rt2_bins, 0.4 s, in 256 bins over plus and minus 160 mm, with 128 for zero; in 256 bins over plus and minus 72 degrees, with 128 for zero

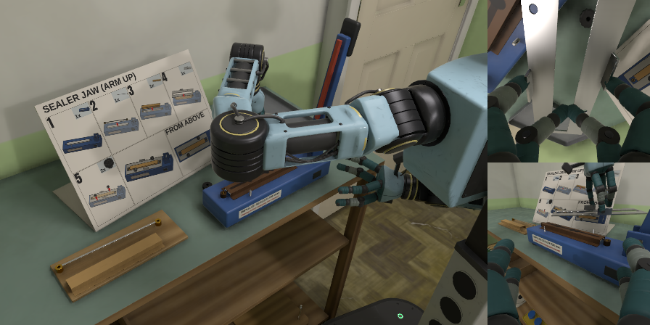R 206 196 92, 56 83 -2, 83 -56 1, 112, tips 19 -66 131, 19 66 131, -19 66 131, -19 -66 131. L 429 348 129, 22 -13 -97, 50 86 0, 80, tips 18 46 131, 19 -50 132, -19 -5 131, -19 4 131. Base. Camera -430 750 757, 71 -33 -62, -39 -92 4

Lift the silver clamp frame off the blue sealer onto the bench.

0 128 128 128 128 128 128 0 128 128 128 128 128 128 128 128 128 128 128 128 146 123 127 129 128 149 107 128 128 128 128 128 128 128 128 128 128 128 128 128 128 128
